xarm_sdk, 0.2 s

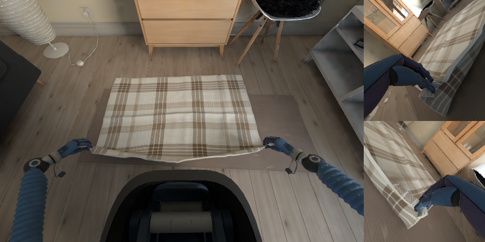R 469 -552 163, 26 15 -95, 83 48 30, 7, tips 14 29 145, 15 51 143, 5 52 141, -11 45 137. L 471 593 161, 31 -21 -93, -76 53 -38, 8, tips 13 -22 145, 22 -45 143, 5 -45 143, -11 -43 137. Camera 275 -2 981, 42 -1 -91, -1 -100 0
right.set_servo_cartesian([469.2, -551.6, 162.5, 162.7, 0.0, 120.0])
right.set_gripper_position(51)
right.move_thumb(14.2, 29.4, 144.6)
right.move_index(14.9, 50.8, 142.6)
right.move_middle(5.3, 52.0, 141.2)
right.move_ring(-10.8, 45.1, 136.7)
left.set_servo_cartesian([470.9, 593.4, 160.5, -157.8, 0.3, -125.0])
left.set_gripper_position(60)
left.move_thumb(13.2, -21.9, 144.5)
left.move_index(22.4, -45.0, 142.7)
left.move_middle(5.4, -45.3, 142.8)
left.move_ring(-10.6, -43.4, 137.4)

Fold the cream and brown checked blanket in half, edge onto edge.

right.set_servo_cartesian([424.1, -553.0, 119.1, 163.8, 0.0, 120.0])
right.set_gripper_position(0)
right.move_thumb(17.5, 65.6, 138.5)
right.move_index(18.2, 29.3, 132.3)
right.move_middle(5.2, 43.5, 137.3)
right.move_ring(-10.8, 45.5, 137.0)
left.set_servo_cartesian([425.3, 593.7, 117.0, -158.9, 0.1, -125.5])
left.set_gripper_position(0)
left.move_thumb(17.4, -61.9, 140.2)
left.move_index(17.4, -25.2, 131.8)
left.move_middle(5.4, -34.6, 136.1)
left.move_ring(-10.2, -39.1, 135.2)
